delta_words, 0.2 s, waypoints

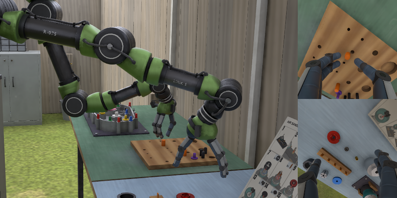R 161 434 1144, 0 100 -1, 90 0 -44, 126, tips 0 -75 146, 12 74 147, -12 74 147. L 77 496 1689, -7 100 -5, 71 8 70, 32, tips 0 25 145, 12 -24 147, -12 -24 147. Base. Camera 567, 1 20 98, 100 -3 0

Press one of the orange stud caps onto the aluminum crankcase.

R left 1 tipaway 0 L down 1 tipaway 0 open 1t500500500i500500500m500500500 B500500500
